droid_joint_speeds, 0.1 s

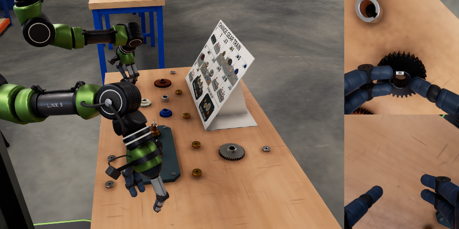R joints 19 -4 105 -23 -68 -143, 456 -394 131, 0 0 -100, -59 80 0, 52, tips 0 -35 145, 12 34 147, -12 34 147. L joints 19 0 84 -39 -95 -74, 397 400 34, -1 0 -100, -56 83 0, 20, tips 0 18 129, 12 -19 131, -12 -19 131. Torso joints 845. Base. Camera 469 -949 698, 7 84 -53, 99 -10 -2

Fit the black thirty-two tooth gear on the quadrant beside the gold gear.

[0.00, 0.00, 0.00, 0.00, 0.00, 0.00, 0.58, 0.000, 0.000, 0.000, 0.000, 0.000, 0.000, 0.000, 0.000, 0.000, -0.07, -0.02, 0.05, -0.04, -0.04, -0.03, 0.96, 0.000, 0.000, 0.000, 0.000, 0.000, 0.000, 0.000, 0.000, 0.000, 0.000, 0.000, 0.000, 0.00]
